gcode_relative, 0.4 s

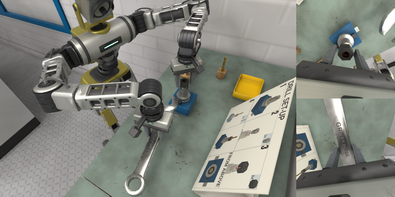R 536 -135 150, 0 -1 -100, -90 -45 0, 37. L 438 130 150, 0 0 -100, -51 -86 0, 51. Base. Camera 807 -340 713, -55 39 -74, 66 74 -9

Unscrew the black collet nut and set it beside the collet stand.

T1 G91 G1 X0.0 Y0.0 Z0.0 A0.0 B0.0 C0.0 S27.5
T2 G91 G1 X-0.1 Y0.0 Z-0.7 A-0.1 B-0.1 C-50.5 S50.8
